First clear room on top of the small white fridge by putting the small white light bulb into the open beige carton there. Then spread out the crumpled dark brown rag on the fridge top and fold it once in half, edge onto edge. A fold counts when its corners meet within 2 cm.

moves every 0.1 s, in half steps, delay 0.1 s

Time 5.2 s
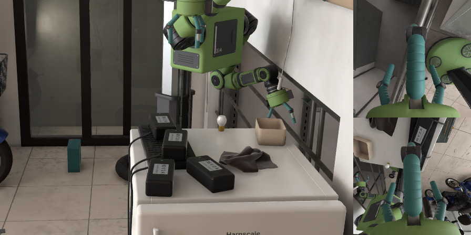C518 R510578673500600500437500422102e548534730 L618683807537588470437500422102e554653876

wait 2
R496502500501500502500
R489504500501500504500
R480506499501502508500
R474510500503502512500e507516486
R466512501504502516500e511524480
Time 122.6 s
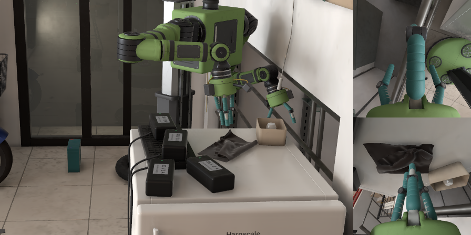C518 R544644694516598487505512599016e465586698 L618683807537588470437500422102e554653876

R465514451494404517500
R462516448494394517504
R462516448496390517500
R462516448495388515503
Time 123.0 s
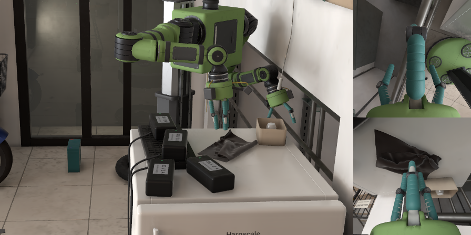C518 R539646688513599491461513591029e462586699 L618683807537588470437500422102e554653876

R463516450497388514500
R466518453498392512500
R470524458499406509500
R476532467499426507500
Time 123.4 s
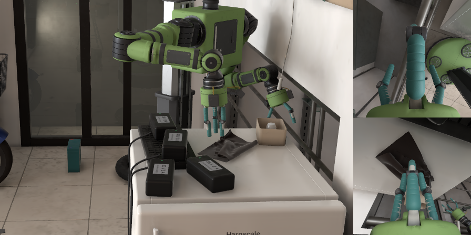C518 R533649679509600496414510550032e461586700 L618683807537588470437500422102e554653876

R483542479500454504500
R491546488499478503503
R497534497
R500518500
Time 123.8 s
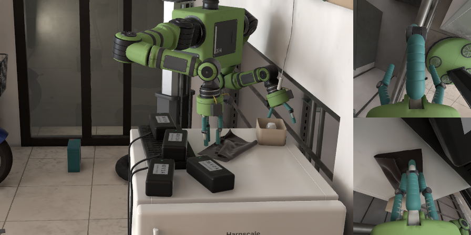C518 R530655675506600499402507518034e461587700 L618683807537588470437500422102e554653876

hold
hold
hold
hold
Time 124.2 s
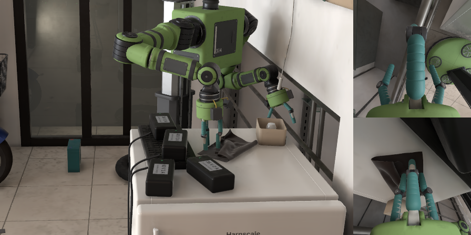C518 R530657675507600499402507518035e462587700 L618683807537588470437500422102e554653876

hold
R510502498
R517506495
R520512496
R514516497500500500493
R510512498
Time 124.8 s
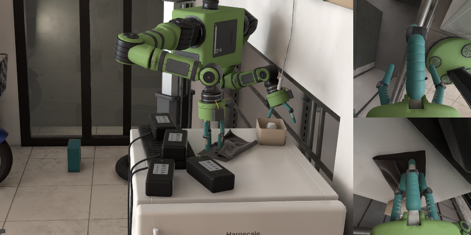C518 R532658674507600499402507518035e464588698 L618683807537588470437500422102e554653876

R508506499500500500487 L500500500
R508502499
R510502498500500500494
R510502498
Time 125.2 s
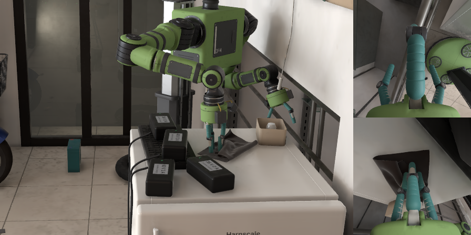C518 R533660674507600499402507518022e465588697 L618683807537588470437500422102e554653876

R508502499
hold
R502500499
hold
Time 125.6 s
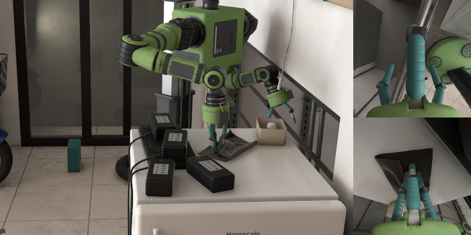C518 R535660674507600499402507518016e466589697 L618683807537588470437500422102e554653876

hold
R498498501499500496507
R494498500498500490514
R488498503497500488500
R488498503499500486500
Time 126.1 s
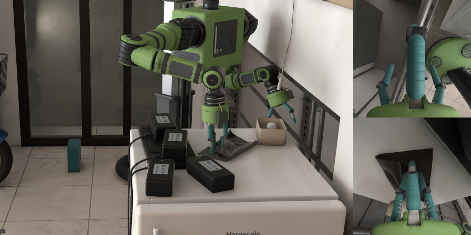C518 R534660674510599498402511518030e464588698 L618683807537588470437500422102e554653876

R493500503
R498504501500500494495
hold
R504504499500500500490
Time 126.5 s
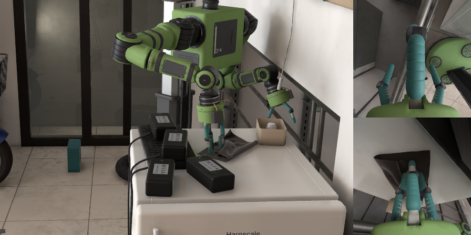C518 R533660674515599498403515518026e461587700 L618683807537588470437500422102e554653876

R506502498
R508502499500500500495
R508502499
R508502499
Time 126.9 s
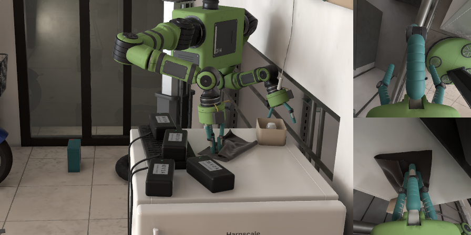C518 R534660674515599498403515518014e462588699 L618683807537588470437500422102e554653876

hold
R502500499
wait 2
R500498500502500516500
R500496500506500530500
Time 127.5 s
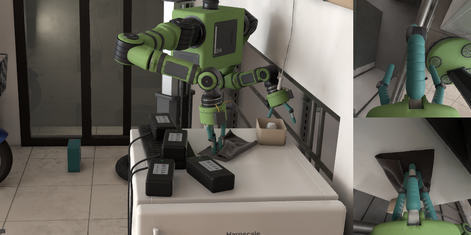C518 R535661674515599498403515518014e463588699 L618683807537588470437500422102e554653876

R502496499508500542500
R502498499509500544500
R500502500504500533500
R498506501
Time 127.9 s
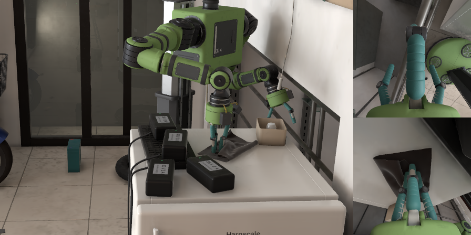C518 R535660674496600501402496518014e472590694 L618683807537588470437500422102e554653876

R493506503
R491504504
R489502504
R489502504
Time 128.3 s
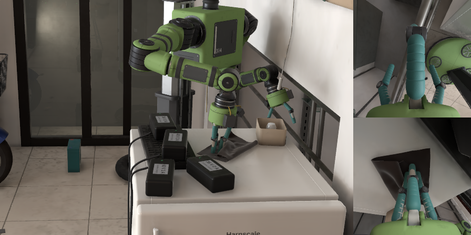C518 R534661674488599502402488518014e475591693 L618683807537588470437500422102e554653876

R491502504
hold
hold
hold
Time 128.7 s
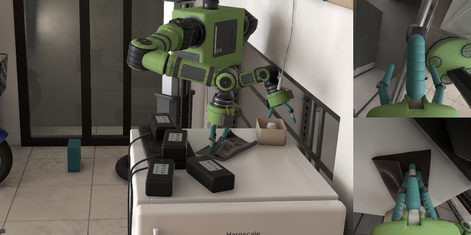C518 R533661675488599502402488518014e474591693 L618683807537588470437500422102e554653876

hold
R496484500500498500500
R493468499497494499503
R496450491491482499500
R503446481484470498518 L500500500
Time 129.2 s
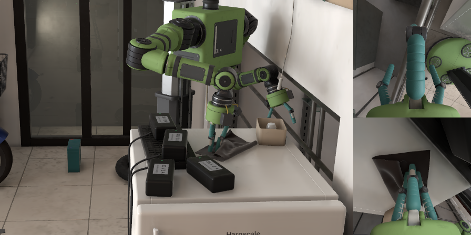C518 R532659675488599502402488517015e473590694 L618683807537588470437500422102e554653876

R517458463482464499500
R527478450482468499511
R531506449487476499500
R526526457489482500500
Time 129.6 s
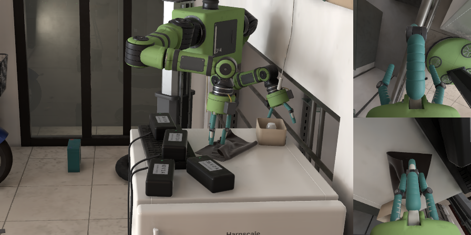C518 R534652670490599491401490501039e472589694 L618683808537588470437500422102e554653876

R516540474
R506544489
R501540497
R500532500
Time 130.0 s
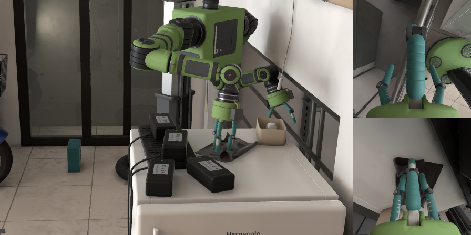C518 R537657664491598485401490494039e476591692 L618683807537588470437500422102e554653876

R500520500
hold
hold
hold
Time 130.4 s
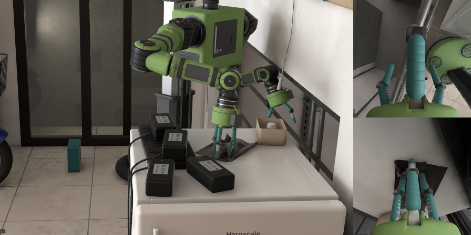C518 R537660664491598485401490494039e476592692 L618683807537588470437500422102e554653876

R498506501501500502504
R496504500501500502507
R494506500
R494506500500500500504
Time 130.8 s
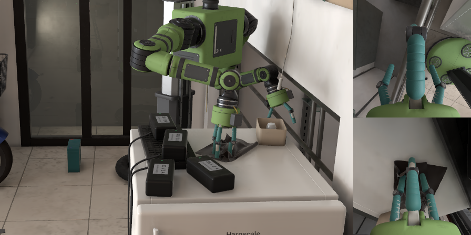C518 R537660664491598485401490494045e476592692 L618683807537588470437500422102e554653876

R494506500
R494506500500500500503
R494506500
R494506500
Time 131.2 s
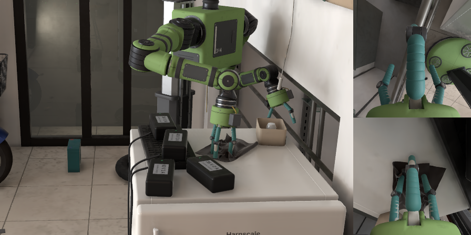C518 R536661664492598484401491494053e475592693 L618683807537588470437500422102e554653876

hold
hold
R496506500
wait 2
R496488501
R496472501
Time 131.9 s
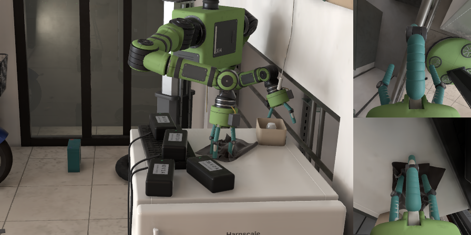C518 R536661664492598484401491493053e475591693 L618683807537588470437500422102e554653876

R499456503
R501448502
R503448503
R503454501
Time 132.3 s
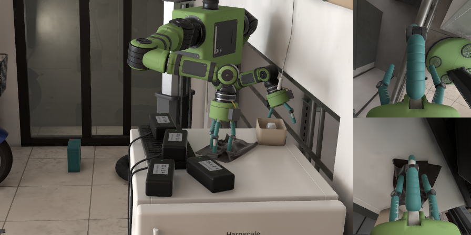C518 R536654665491598485401490494053e474590693 L618683807537588470437500422102e554653876

R503468501
R500484500
hold
hold
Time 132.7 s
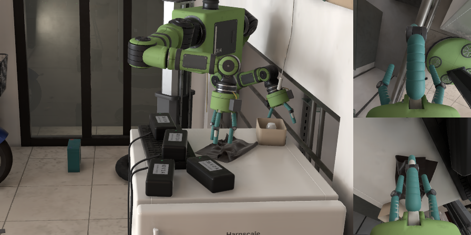C518 R536649665491598485401490494053e474589693 L618683807537588470437500422102e554653876

hold
R517506500491492504509
R530512501483486507510
R535530501482486509500e533506487
R524544501488492507500
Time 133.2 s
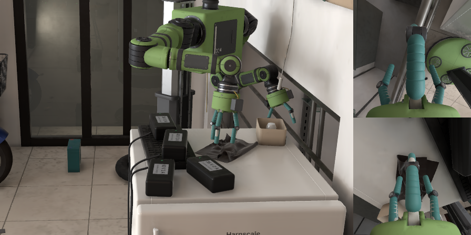C518 R538649665490598481401489491063e476590692 L618683807537588470437500422102e554653876

R511552500
R504548499
R500540500
R500530500499498498500
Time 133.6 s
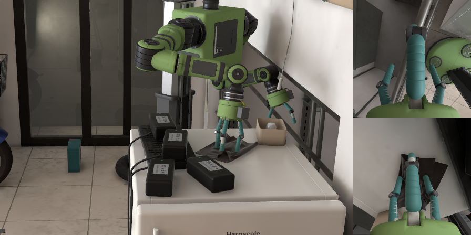C518 R541657665488596475402485488063e480591691 L618683807537588470437500422102e554653876

hold
R498508501500500500505
R496506501
R494506500500504500509
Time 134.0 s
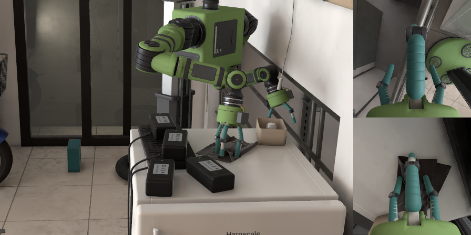C518 R541660665489596475402486488063e480592691 L618683807537588470437500422102e554653876

R494506500500504500500
R494504500500504500505
R491506499501504502500
R491504499501506502504
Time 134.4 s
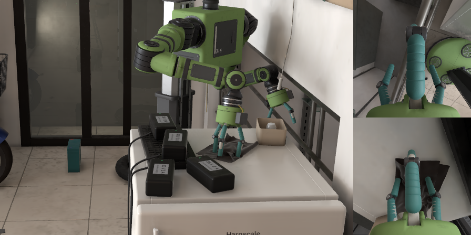C518 R540661665489596475402486490077e479592691 L618683807537588470437500422102e554653876

R489506500501506502500
R491504499500506500505
R491506499500506500500
R492504501
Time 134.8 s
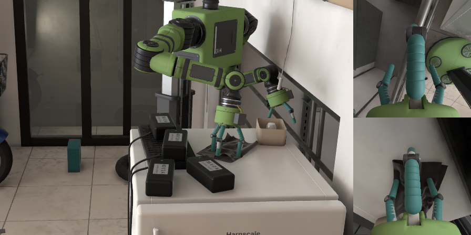C518 R539661665488596476401486492087e479592692 L618683807537588470437500422102e554653876

R494504500
hold
hold
R496506500501502502503
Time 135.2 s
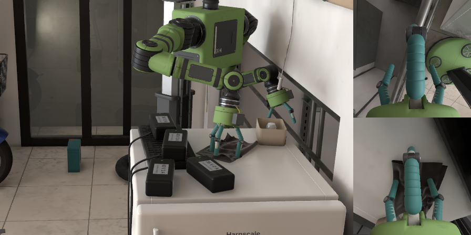C518 R538661665488596476401486494087e478592692 L618683807537588470437500422102e554653876

R493506499499502503507
R491508499
R493506499498500501504
R493506499
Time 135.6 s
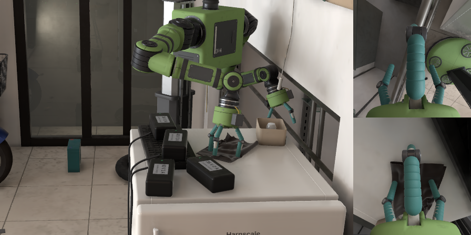C518 R537662665487596475401486495098e477592692 L618683807537588470437500422102e554653876

R493504499
R493504499501500502500
hold
hold
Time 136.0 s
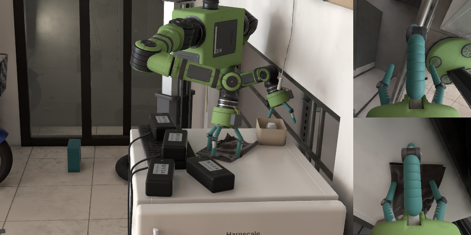C518 R537662665488596475401486495099e477592692 L618683807537588470437500422102e554653876

hold
R497488499
R497468499
R501440502
R509420512502498499487
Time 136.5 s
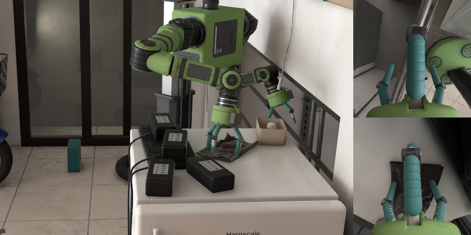C518 R536658665487596476401485495098e476591692 L618683807537588470437500422102e554653876

R520424535508492499500
R532438558516482498471
R544464582522474496500
R549480595526468494478
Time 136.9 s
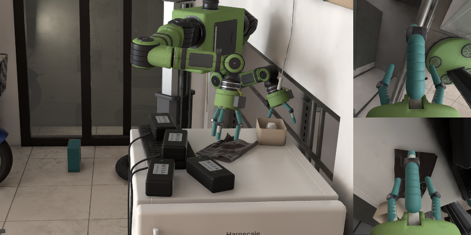C518 R540647671490597480402487489068e476589692 L618683807537588470437500422102e554653876

R552490604527468491500
R552492602527466491484
R547492591524470490500
R538494573520476492500
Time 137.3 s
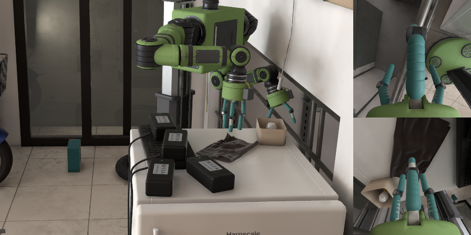C518 R548645688497600493405494469042e480589691 L618683807537588470437500422102e554653876

R523496547513486495500
hold
R503500507
hold
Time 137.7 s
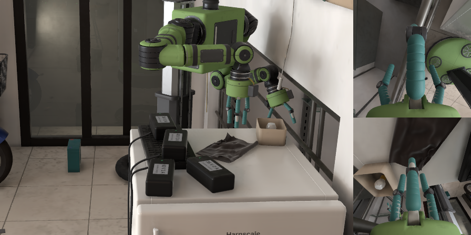C518 R552644696500600500408500461042e483590690 L618683807537588470437500422102e554653876

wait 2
R476514494504496505512
R452530489506492510524
R431546484510490513500
R429550485510490513500
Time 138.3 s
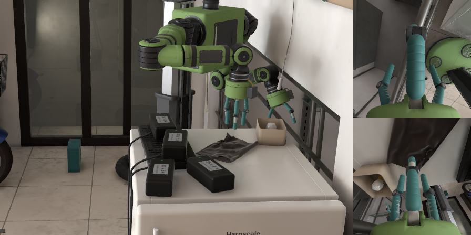C518 R549646695497600501409498459055e481590691 L618683807537588470437500422102e554653876

R444550494508492510500
R461544505
R472534516501498502500
R475520519
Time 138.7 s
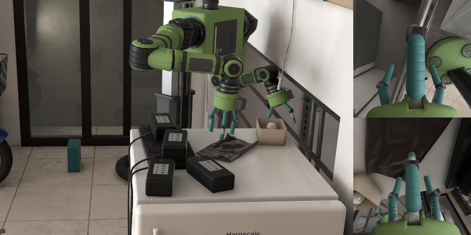C518 R539655694491599506411495455066e475591693 L618683807537588470437500422102e554653876

R479516517
R484514513
R490514508
R495508504
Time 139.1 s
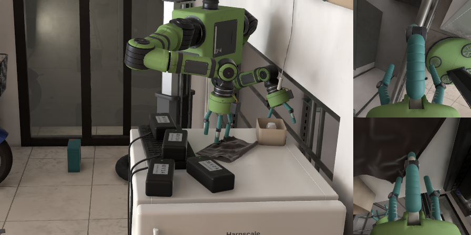C518 R536658696491599506411495454066e472591694 L618683807537588470437500422102e554653876

hold
hold
R500504500
R500512500502500499500
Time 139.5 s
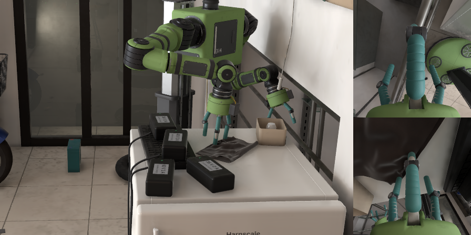C518 R535659697491599506411495454066e471591694 L618683807537588470437500422102e554653876

R500518500
R500518500
R500512500
R500506500500500500504
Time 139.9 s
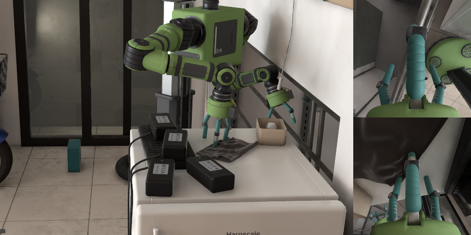C518 R535661697491599506411495454066e471591694 L618683807537588470437500422102e554653876

R501506502
R501506502502500499505
R501506504
R500506506500502500504
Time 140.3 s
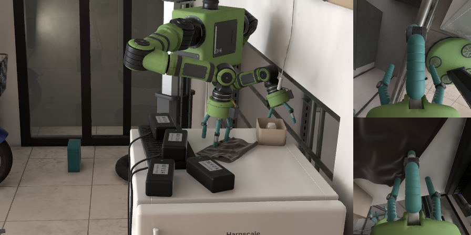C518 R535662697492599506411495454074e471592694 L618683807537588470437500422102e554653876

hold
R500506506500502500504
R499506507
R499504507502500499505
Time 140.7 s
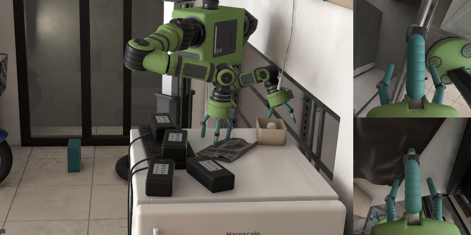C518 R535662698492600506411495455082e471592694 L618683807537588470437500422102e554653876

R499506509
R500506506
hold
R500504504501500502497
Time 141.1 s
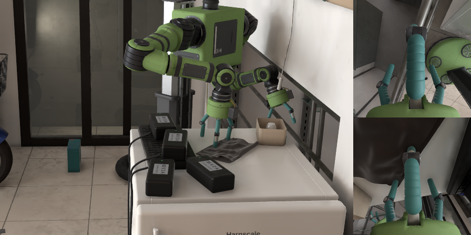C518 R535662699492600506411496455088e471592695 L618683807537588470437500422102e554653876

R499504503503500501509
hold
R500504500503500501490
R500504500503500501509
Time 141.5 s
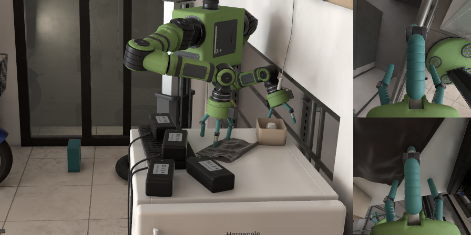C518 R535662699492600506411496455087e471592694 L618683807537588470437500422102e554653876

hold
R499508503503500501500
hold
hold
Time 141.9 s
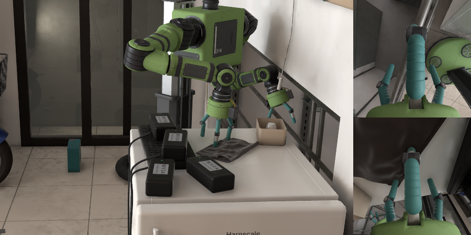C518 R535662699492600506411496455087e471592694 L618683807537588470437500422102e554653876

hold
R498506501503500501503
R499508503503498501507
R498508505
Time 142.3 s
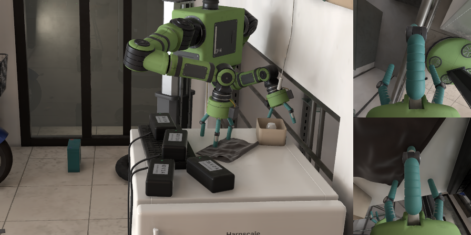C518 R535663700492599506411496455093e471592694 L618683807537588470437500422102e554653876

R498506505500498500500
hold
hold
hold
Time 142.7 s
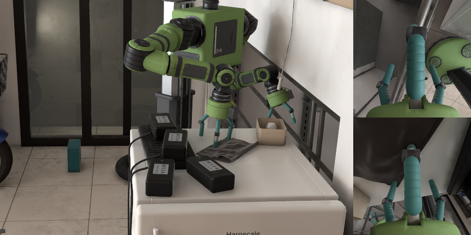C518 R535663700492600505411495455094e471592694 L618683807537588470437500422102e554653876

R499488503
R499470503
R501442502
R503420501
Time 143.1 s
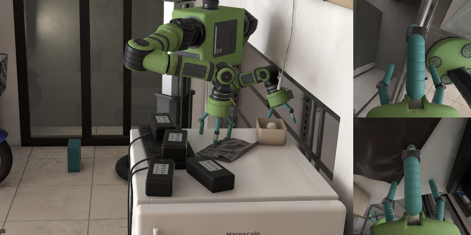C518 R535659700492599506411496454094e471591695 L618683807537588470437500422102e554653876

R510400509499500498500
R520392518497500497506e510474494 Le500498500
R534390532494500491500
R546394540492500490508
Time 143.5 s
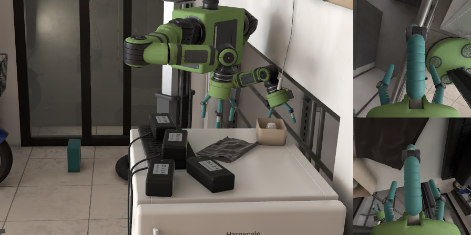C518 R537644702494600505411497455097e471589695 L618683807537588470437500422102e554653876

R545408542492500490500
R538426536493498492500
R524456523
R513480510499500496500
